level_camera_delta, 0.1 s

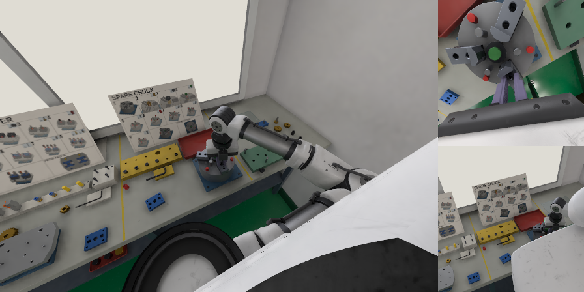R 12 499 347, 0 100 0, 100 0 9, 13. Base. Head -26 49. Camera 1473, 0 75 66, 100 0 0

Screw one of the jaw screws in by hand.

R499500500500500501514 B500500500
